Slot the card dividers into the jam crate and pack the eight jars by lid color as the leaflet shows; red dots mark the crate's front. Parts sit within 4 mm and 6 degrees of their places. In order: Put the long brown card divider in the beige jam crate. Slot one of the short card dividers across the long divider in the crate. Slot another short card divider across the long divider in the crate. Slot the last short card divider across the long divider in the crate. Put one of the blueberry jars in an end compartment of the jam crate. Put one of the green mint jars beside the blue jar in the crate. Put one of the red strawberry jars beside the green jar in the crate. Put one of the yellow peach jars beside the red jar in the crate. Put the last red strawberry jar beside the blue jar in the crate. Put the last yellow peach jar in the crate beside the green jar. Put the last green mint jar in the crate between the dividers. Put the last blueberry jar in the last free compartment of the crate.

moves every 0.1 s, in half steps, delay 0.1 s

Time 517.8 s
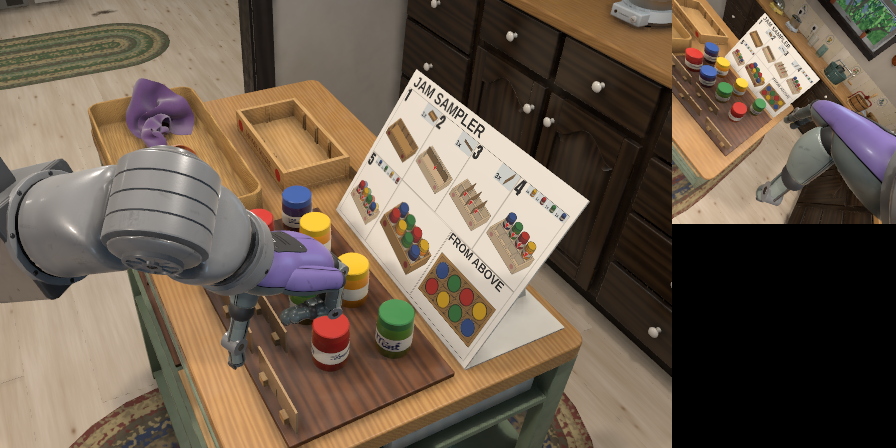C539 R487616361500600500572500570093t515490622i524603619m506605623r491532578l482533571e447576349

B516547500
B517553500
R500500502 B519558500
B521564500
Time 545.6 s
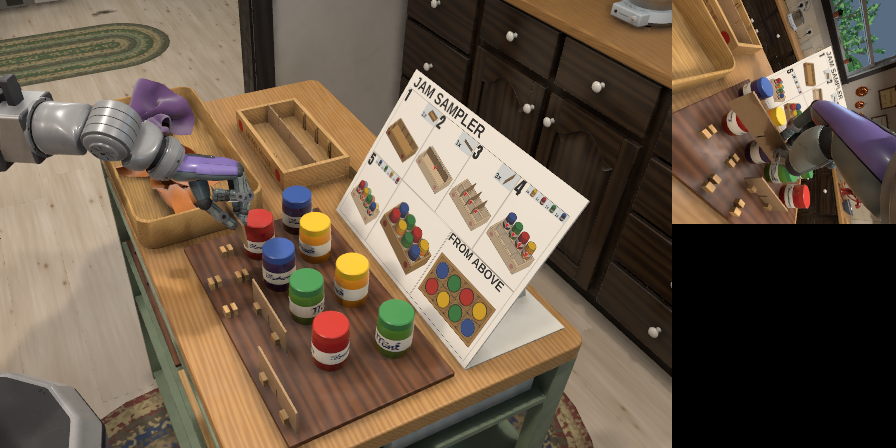C539 R463658454537590475578485561000t515540622i524554621m506553623r493529564l483531557e401618451

R512472581496468502500
R513482591496464500500
R514494599496462500500
R514500605496462500500
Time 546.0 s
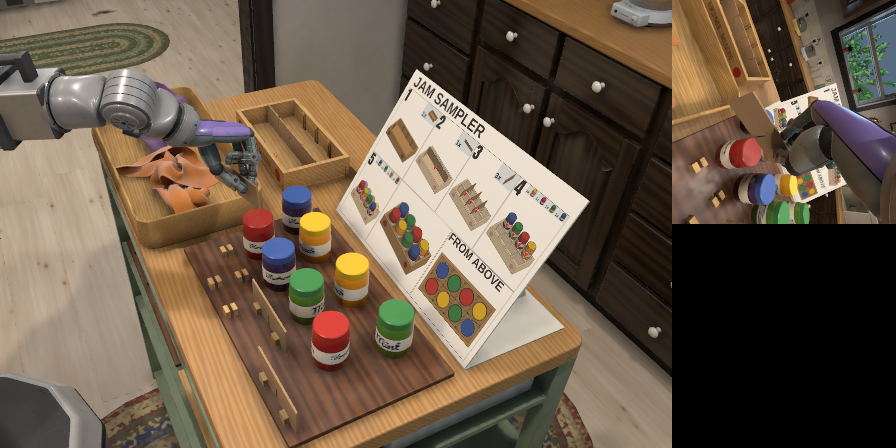C539 R466654473541589481561489578000t515540622i524554621m506553623r493529564l483531557e406614460

R512504605496462498500
R510504604498462498500
R510502604498462500500
R512500603496462500500
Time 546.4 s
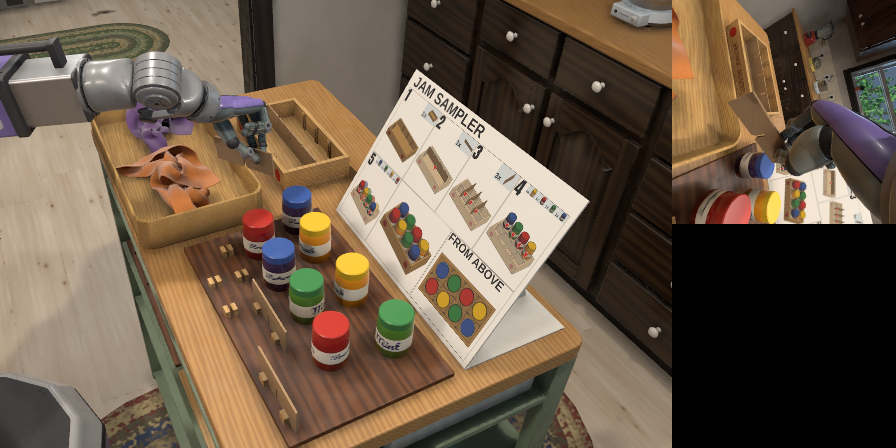C539 R469654497545589491535492593000t515540622i524554621m506553623r493529564l483531557e414614472

R512500601496462498500
R512500601498462498500
R512498603498462498500
R512498601498462498500
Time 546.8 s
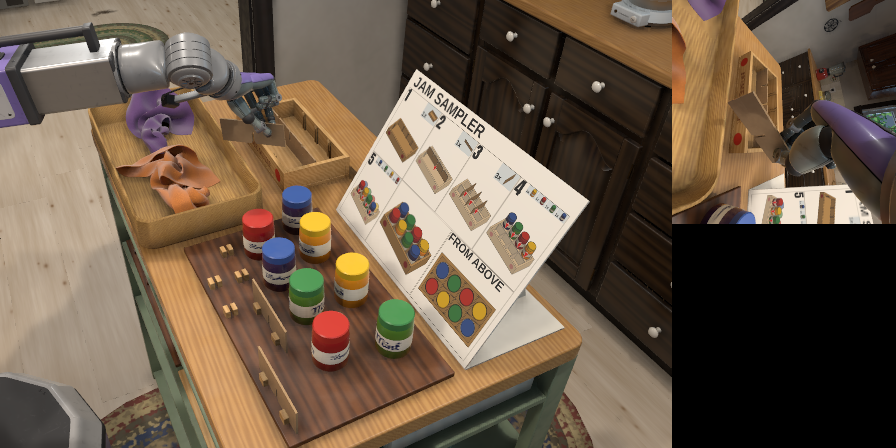C539 R471654516548588499512494599000t515540622i524554621m506553623r493529564l483531557e423613485

R512500599498462496500
R512500597498464496500
R510500600498462496500
R510498602498462496500
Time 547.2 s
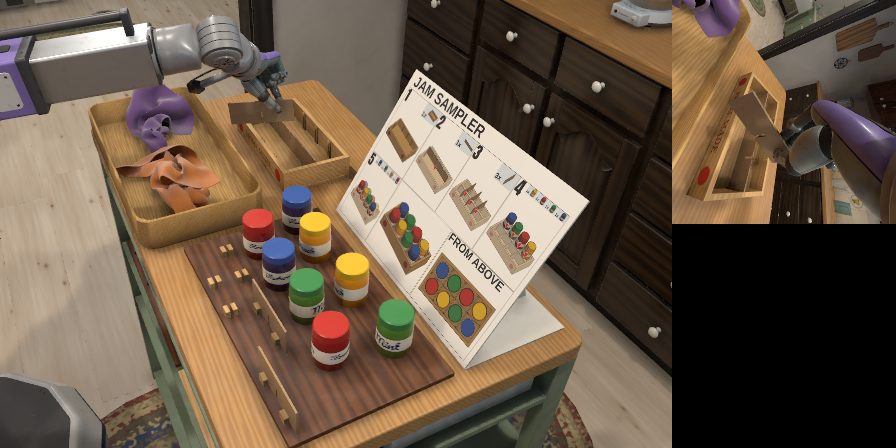C539 R474654540549587511482498598000t515540622i524554621m506553623r493529564l483531557e433612500

R512498601498464496500
R514500603498464496500
R512512599500470498500
R509524590500478498500i498494498
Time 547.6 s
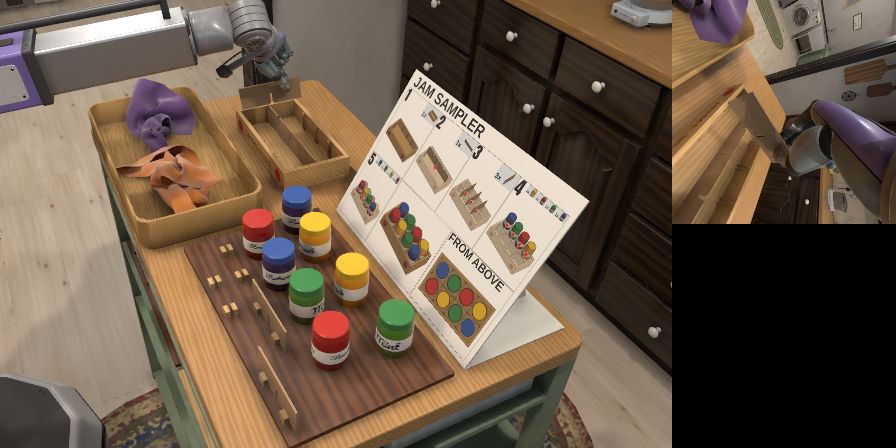C539 R477655559547586520461500592000t515540622i524554621m506553623r493529564l483531557e443613517

R505538560500488498500
R500546530500494500500
R497544508502498500500
R496536500
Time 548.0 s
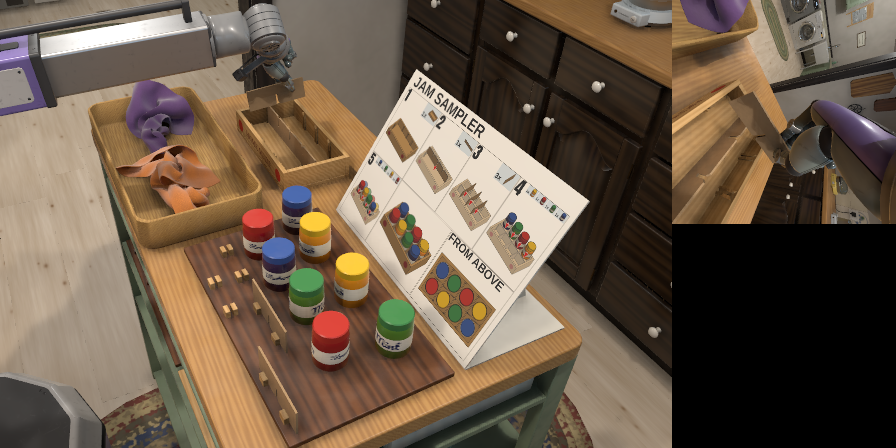C539 R477664568546586523456500590000t515540622i523554621m506553623r493529564l483531557e446620525

R498520496
hold
hold
R498498498
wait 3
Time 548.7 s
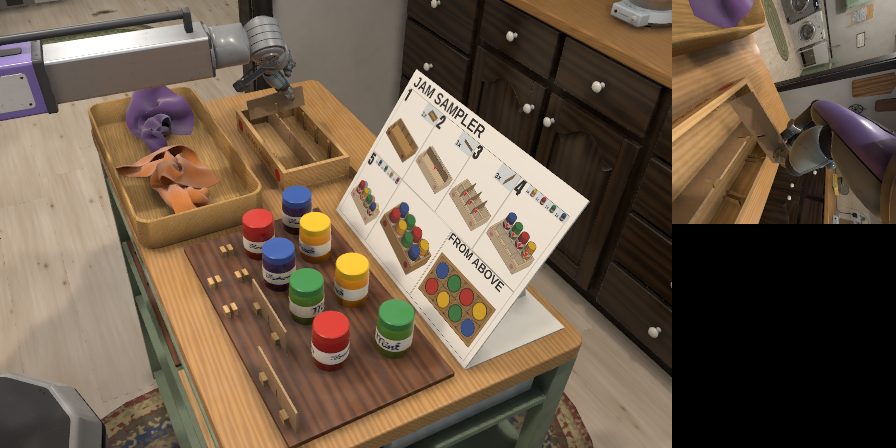C539 R477667568546586523456500590000t515540622i523554621m506553623r493529564l483531557e446623524

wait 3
R502494494502488500500
R503492490502478502500
R503498492502482502500
R502508498
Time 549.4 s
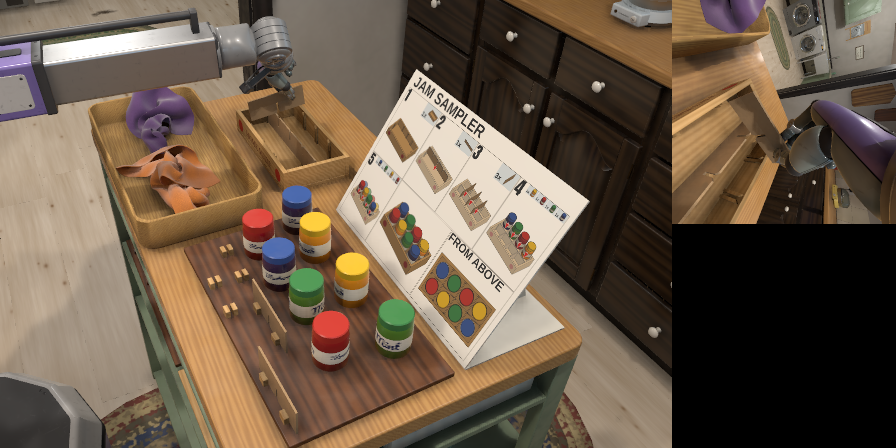C539 R478667567543586528447499585000t515540622i523554621m506553623r493529564l483531557e450623523

R500514500
R500514498
R500510496t500513495
R498506498
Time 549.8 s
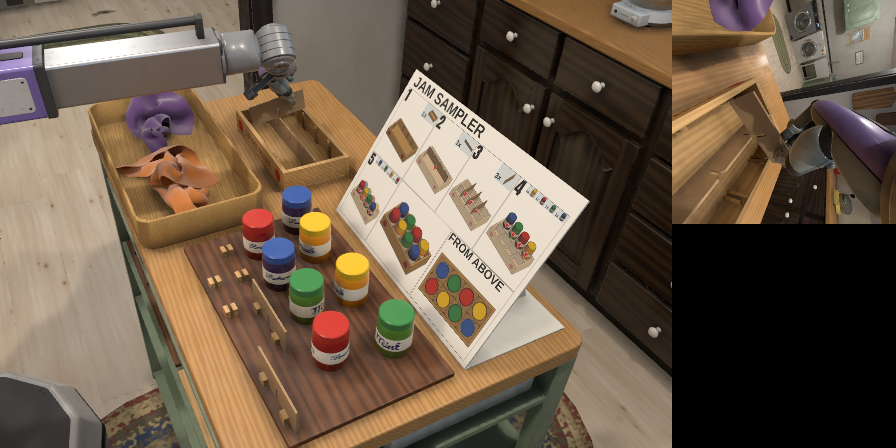C539 R478670567543586529446498584000t515540622i523554621m506553623r493529564l483531557e450626522

R498502498
hold
hold
R498500498
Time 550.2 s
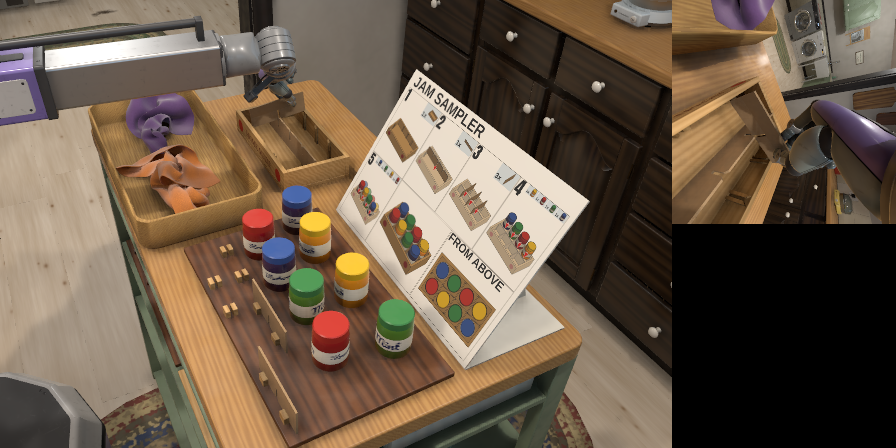C539 R478670567543586529446498584000t515540622i523554621m506553623r493529564l483531557e450626522

R496502498498500498500
R496502498498500500500
R496502498498500504500
R500504498496500506500
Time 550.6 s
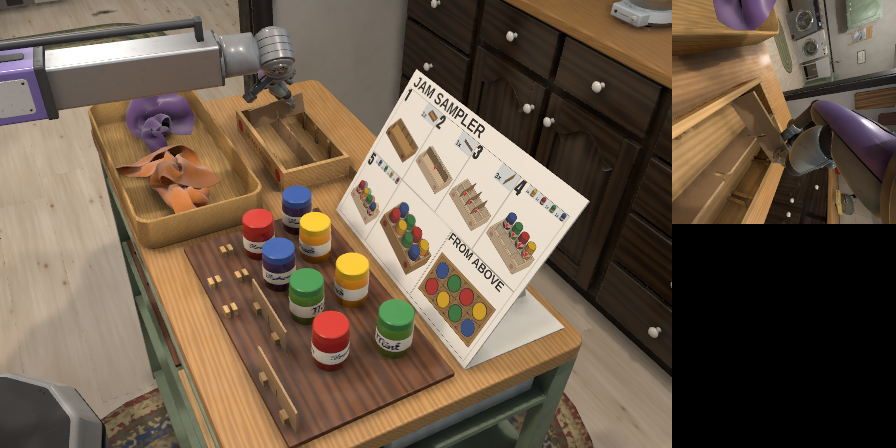C539 R477671567542586528446499584000t515540622i523554621m506553623r493529564l483531557e450626523

R502506500494500506500
R502506500495498508500
R502506500497500510500
R502506500497500508500
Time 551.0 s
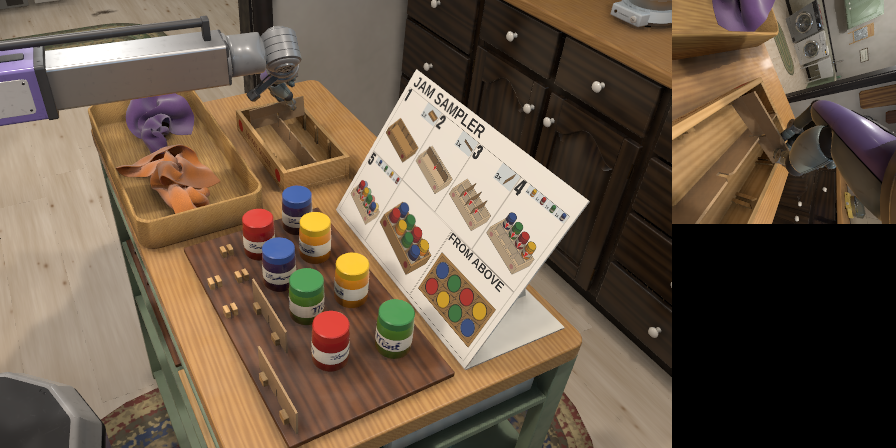C539 R478673567536590525446499584000t515540622i523554621m506553623r493529564l483531557e454627524

R502506500496500506500
hold
hold
hold
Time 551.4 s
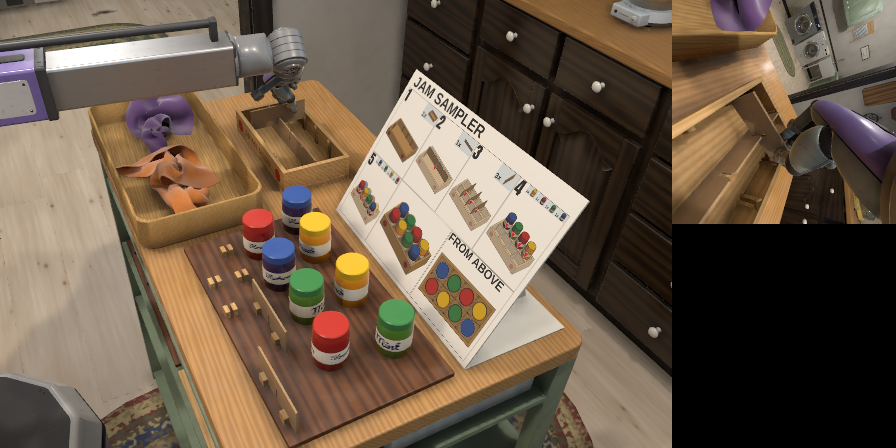C539 R478674567534591523446498584000t515540622i523554621m506552623r493529564l483531557e455627525

R500504500494500500500
R500510502490500501500
R498520504492500501500
R498524502496500500500
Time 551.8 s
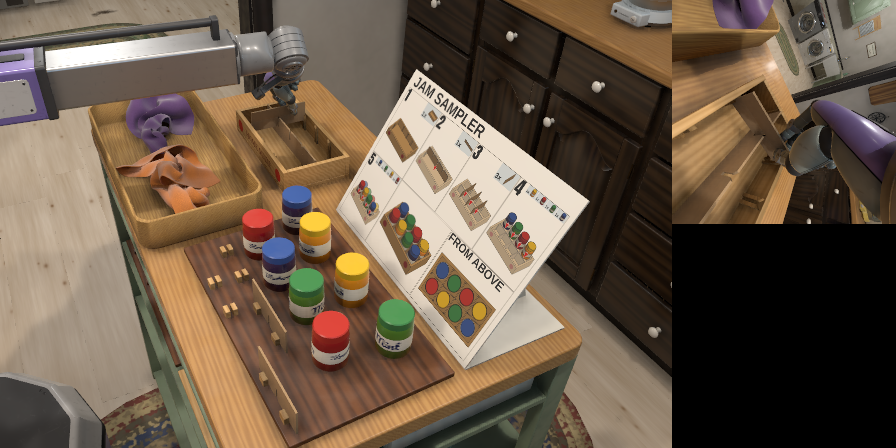C539 R478678568533592519446502584000t515540622i523554621m506552623r493529564l483531557e456628528

R500524498
R502520498
R500514498
R500508498
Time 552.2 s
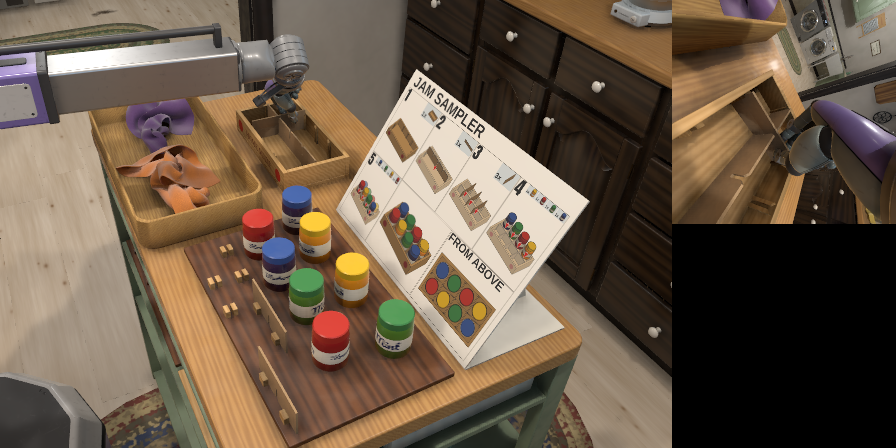C539 R479681568533592518446503584000t515540622i523555621m506553623r493529564l483531557e456632528

hold
R500502498
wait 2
R500500498t500506498i500497499m500496498r500500499
Rt501500500i500499500m500499500r500500501
Rt500499500i500501500m500501500r499500500
R500500498r500500499
Rt500499499i500502500m500501499r500500499
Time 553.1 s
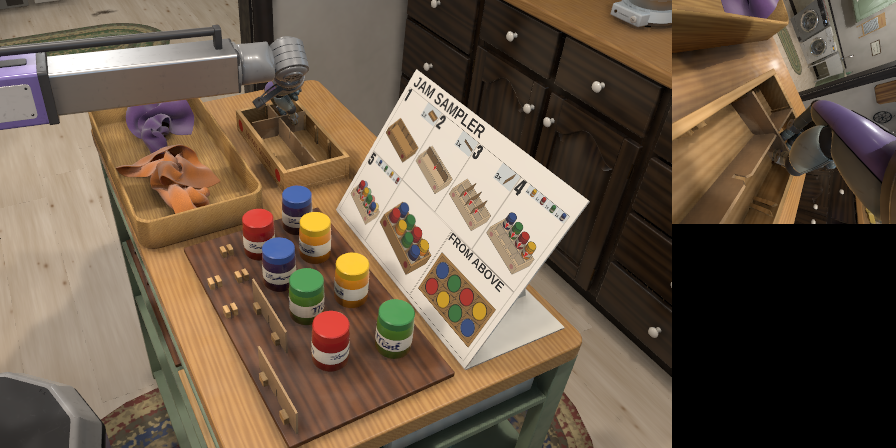C539 R479682568533592518446503584001t515539622i523556621m506554623r492529565l483531557e456633528

Rt500499500i500504501m500501500
Rt500495500i500508501m500505500r500500501l500500501
R498496498t500499500i500504500m500504500r499500503l500499504
R498480496t500496500i501505500m500506500r499500504l500499505
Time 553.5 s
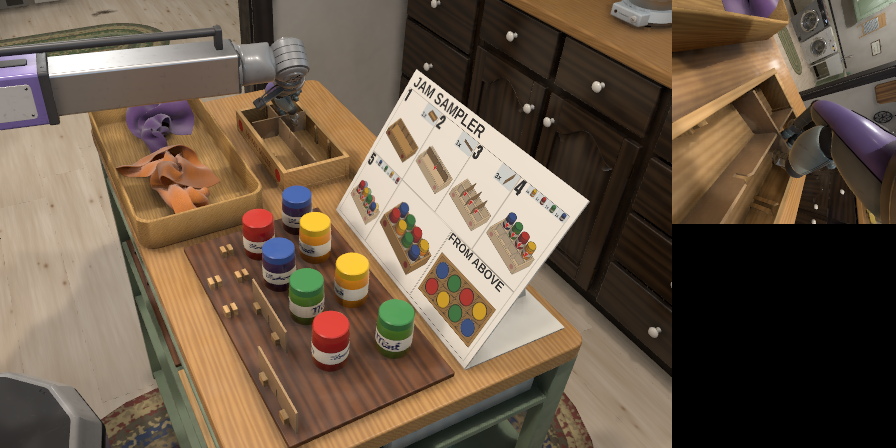C539 R479682568533592518446503584008t515536622i523562623m506557623r493529566l483531557e456633528

R500458494t500496500i501505500m500505500r499500505l499501508
R499442484500504502500r500500505l500501506
R500436470500510502500r500501503l500501504
R498444452498518504500i499500500r500501503l500501502
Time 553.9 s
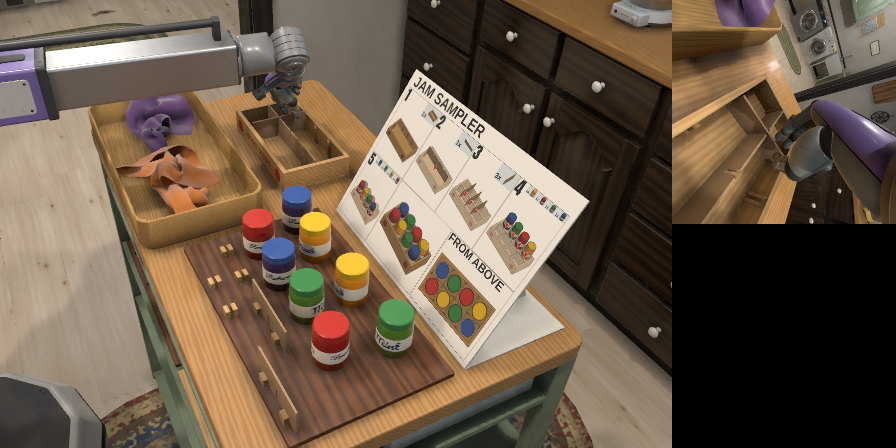C539 R479674565533593518448502585018t515532622i524567623m506563623r492529573l482531565e456624525

R497454440496526506500i500499500r500501503l500501502
R499468434496534506500i500498500l500501502
R501478430499536508500i500498500r499502503l500501505
R502484428499538508500i500497500
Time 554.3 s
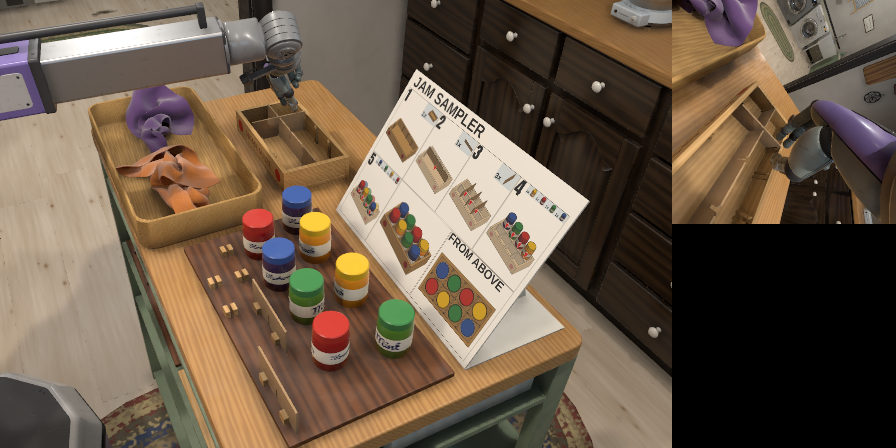C539 R479665553532594509466502594018t515532622i524566623m506563623r492530576l482532567e451617514

R503486432499538508500l500501502
R501488432499538508500l500500501
R501490434499538508500
R499492432499536508500
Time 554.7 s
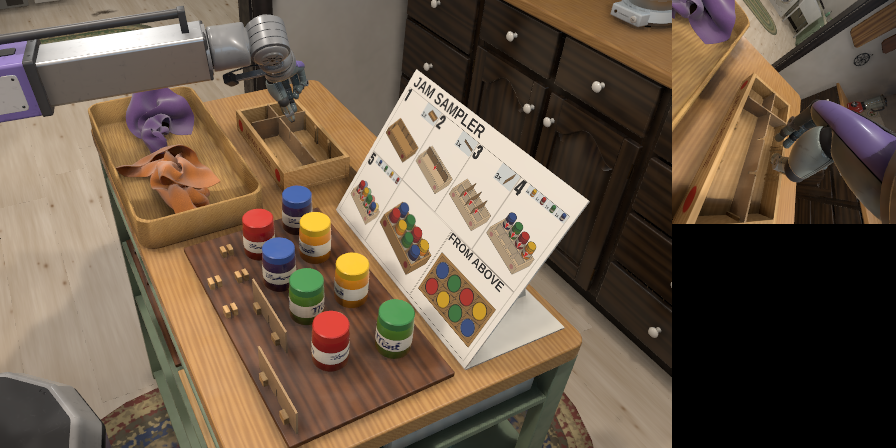C539 R479663536526596500496501600016t515532622i524563623m506563623r491532578l482532570e447615503

R499496432501536508500
R499498430501536508500
R499498432501538508500
R501496430503538508500
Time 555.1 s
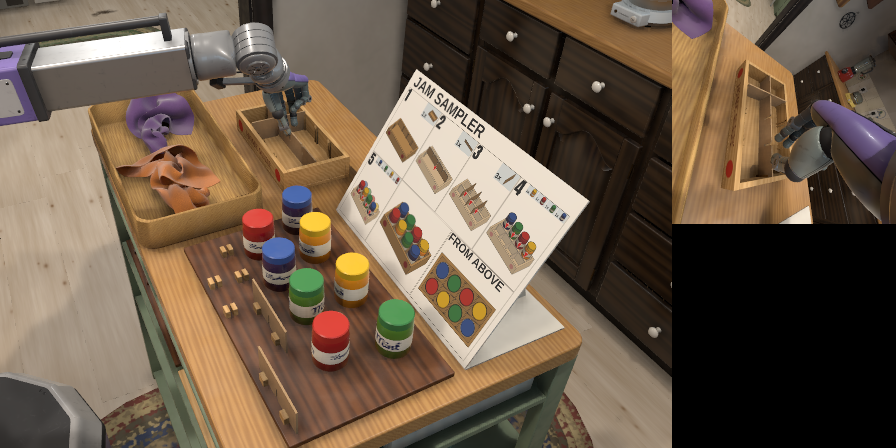C539 R479662524520598495519501598016t515532622i524563623m506563623r491532578l482532570e442615493

R503498430503538508500
R503498430503536508500
R501498432503536508500
R501496430505538508500
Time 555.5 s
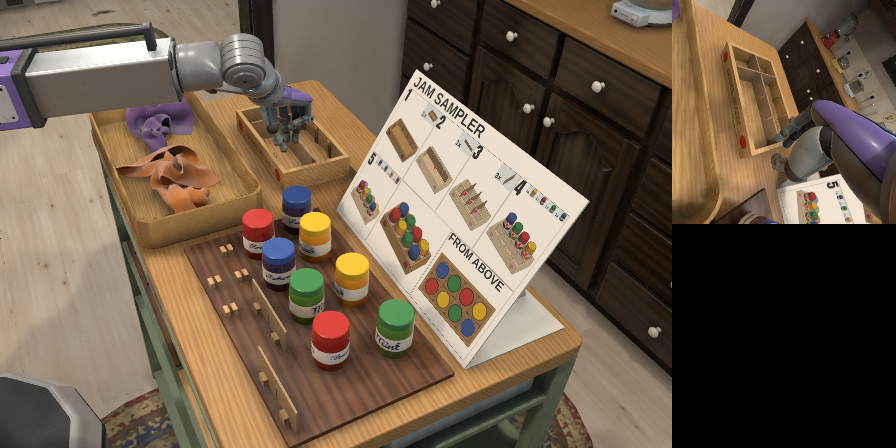C539 R480662509513599493544501590016t515532622i524563623m506563623r491532578l482532570e439614482

R501496430505538508500
R501498430504536506500
R503500432504536506500
R503500432506538506500
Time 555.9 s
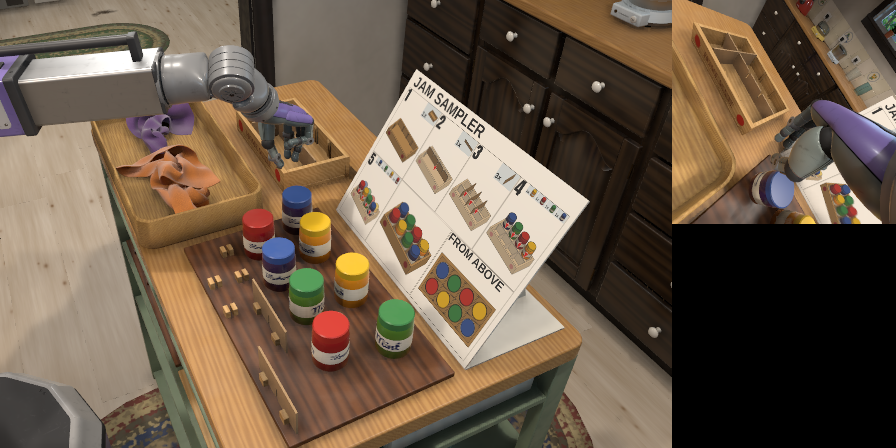C539 R480662495506600494566500575016t515532622i524563623m506563623r491532578l482532570e436614472

R501498430506538506500
R500498420504536504500
R503498408504532504500
R504498395504524502500
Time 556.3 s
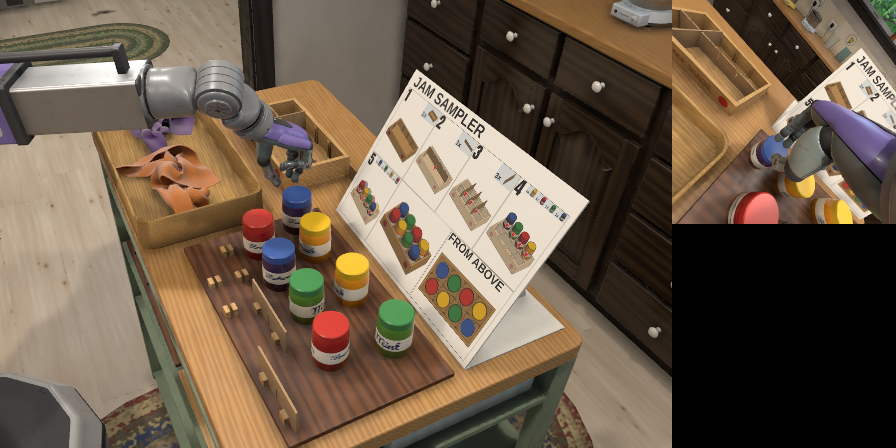C539 R480662476501600499585500552016t515532622i524563623m506563623r491532578l482532570e433615461

R501498390502514502500
R499498388
R499496388
R501498388
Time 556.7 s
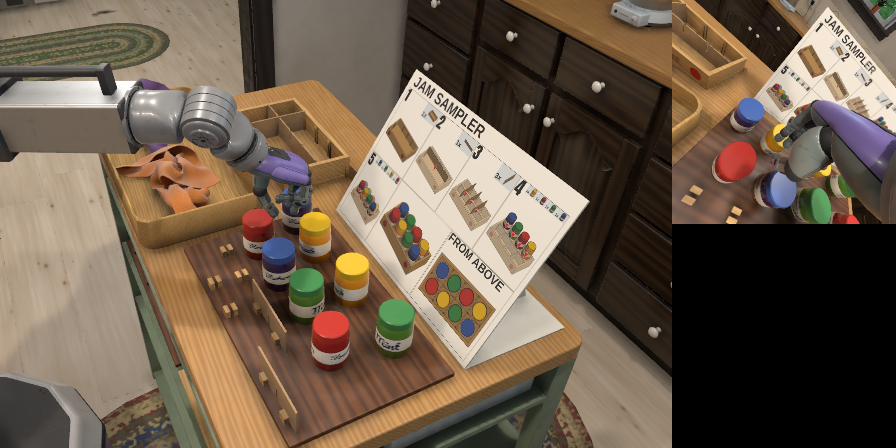C539 R481662456500600500588500547016t515532622i524563623m506563623r491532578l482532570e434614442

R501504390
R502510392
R502514392
R500522402
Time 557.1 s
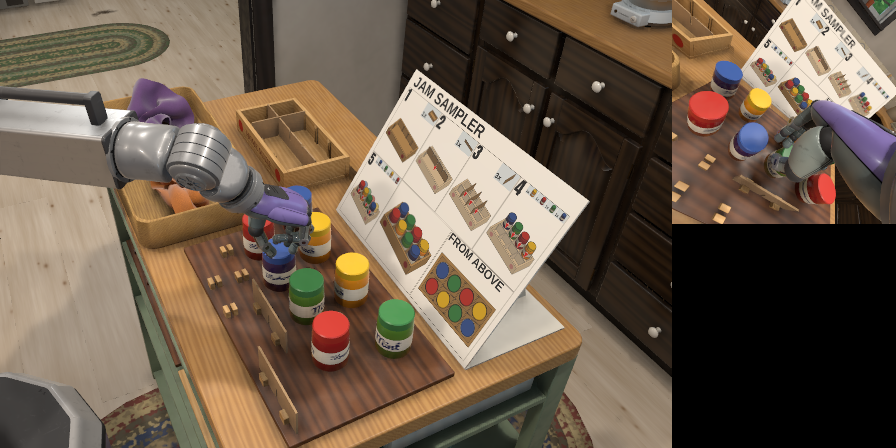C539 R481664430500600500588500547016t515532622i524563623m506563623r491532578l482532570e435616422

R499530416
R498534446
R498532472
R498520494
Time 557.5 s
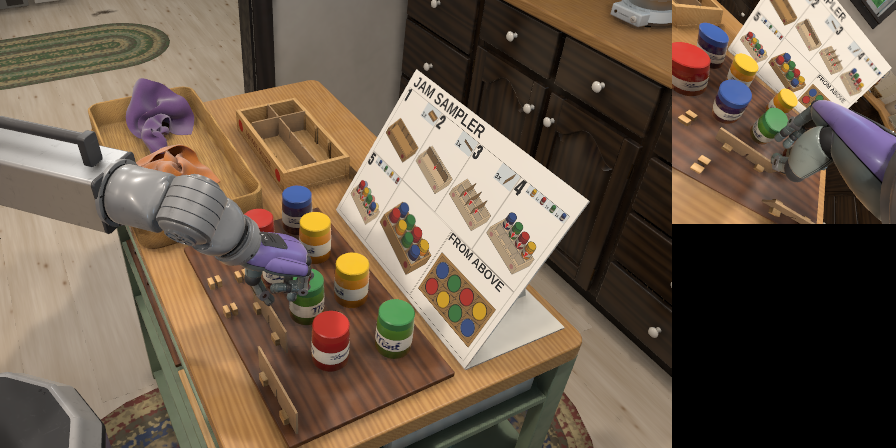C539 R481670418500600500588500547016t515532622i524563623m506563623r491532578l482532570e436622411

R498508500
R498500502
hold
hold
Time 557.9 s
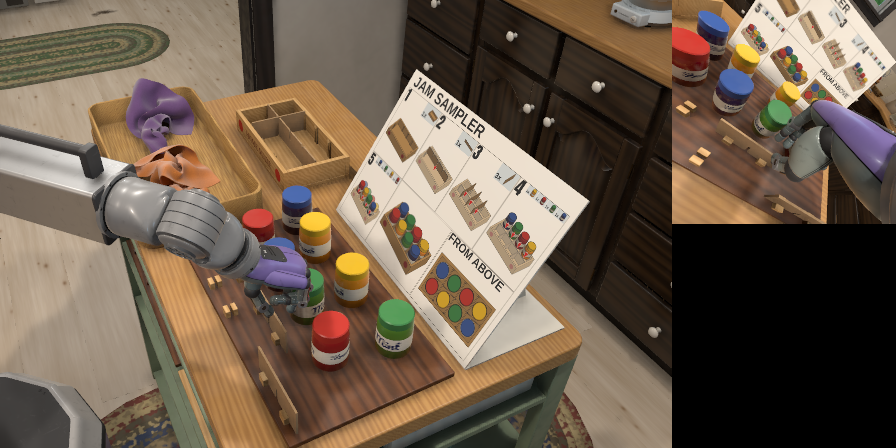C539 R481672417500600500588500547016t515532622i524563623m506563623r491532578l482532570e436623411

hold
hold
R498498504
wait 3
R496522502
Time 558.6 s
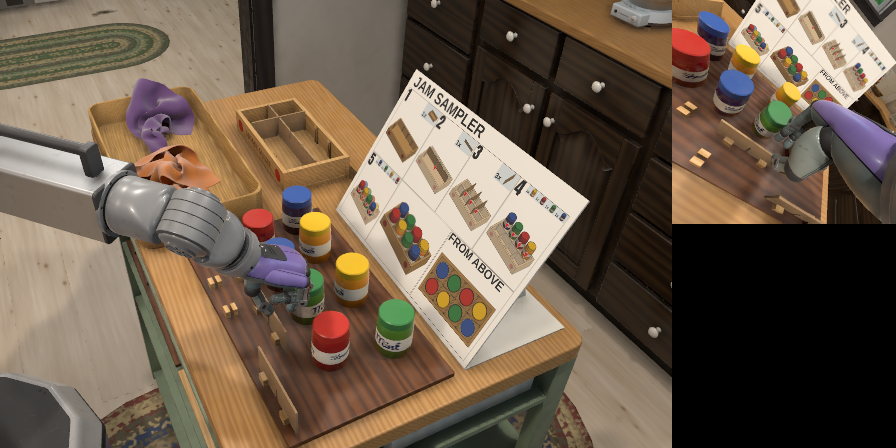C539 R481672418500600500588500547016t515532622i524563623m506563623r491532578l482532570e436623411

R492542503
R494548500
R498538500
R500524500
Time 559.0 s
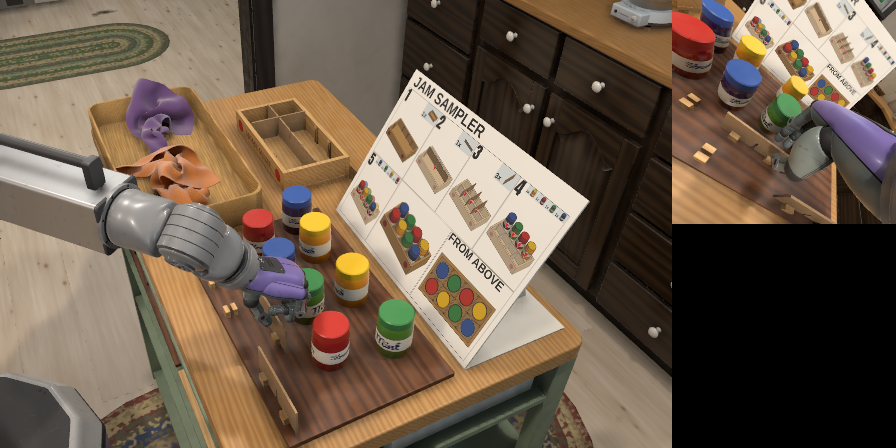C539 R481680418500600500588500547016t515532622i524563623m506563623r491532578l482532570e435630411

hold
hold
hold
Rt500503500i500498500m500496500
Rt500505500i500497500m500494500
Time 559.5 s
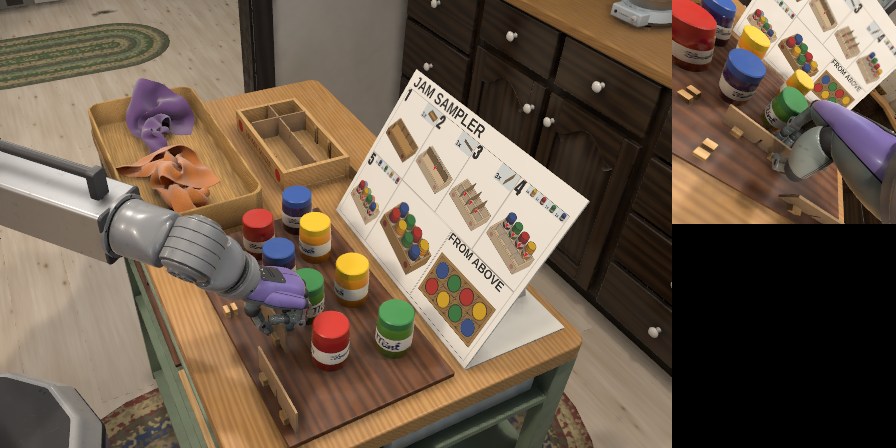C539 R481682418500600500588500547016t515532622i524563623m506563623r491532578l482532570e435631411

Ri500496500
Rt500504500i500496499m500494500
Rt500504500i500495499m500494500
Rt500504500m500494500
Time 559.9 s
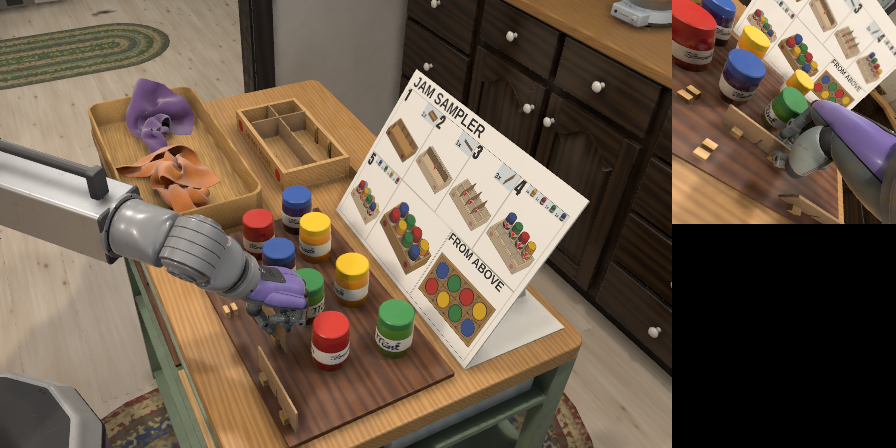C539 R481682418500600500588500547005t515537622i524558622m506556623r491532578l482532570e435631411

Rt500504500i500499500
Rt500499499i500498499m500499499
Rt500502499i500499500m500497499
Rt501507497i499497499m500494497r500499499l501500500
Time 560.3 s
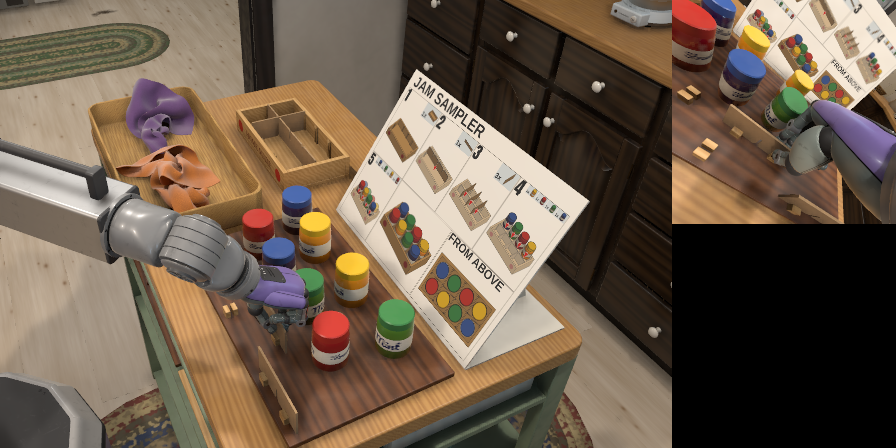C539 R481682418500600500588500547002t515537622i524555621m506553624r491532578l482532570e435631411

Rt502513496i499496499m499492497r500499496l501499497
Rt502515494i499494498m499491495l502499496
Rr500499496
Rr500499496l502500496
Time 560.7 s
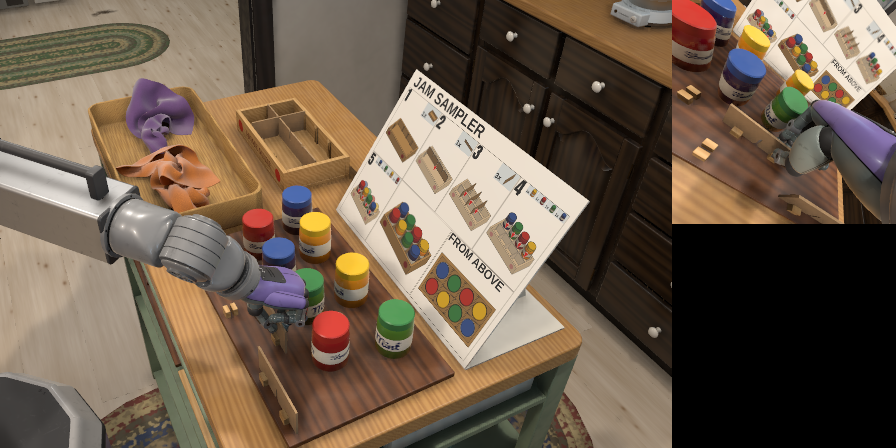C539 R481682418500600500588500547000t515539622i524553621m507553624r491531575l483531567e435631411

Ri499496499r500499496l501500496
Rr500499496l501499496
Rt501513495r500499496l501499496
Rr500499496l501500496
